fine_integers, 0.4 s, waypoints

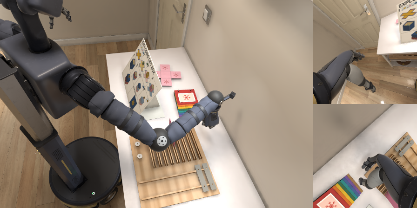R 526 -546 109, 34 52 -79, -26 -75 -60, 31, tips 15 24 124, 24 70 125, 7 70 125, -10 40 66, -21 39 60. L 317 374 342, 0 0 -100, -100 0 0, 96, tips 15 12 123, 21 -106 124, 4 -106 125, -13 -107 122, -28 -104 102. Base. Camera -168 -729 1002, 50 38 -78, 66 -75 6
52565,-54569,10880,-24618,4786,-3257,3094,1517,2392,12416,2372,6992,12488,665,6980,12525,-973,4009,6610,-2098,3874,5975,31693,37405,34228,22212,-22213,1,9600,1502,1198,12309,2112,-10565,12424,399,-10619,12530,-1256,-10690,12154,-2815,-10436,10223,0,0,0

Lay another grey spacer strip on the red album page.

43613,-66352,10550,-26972,-754,-2446,3066,1531,2379,12418,2369,6998,12486,663,7005,12495,-977,4012,6607,-2076,3867,5980,31677,37413,34216,22216,-22217,-3,9600,1502,1198,12309,2112,-10565,12424,399,-10618,12530,-1257,-10690,12154,-2815,-10436,10223,5,-13,4
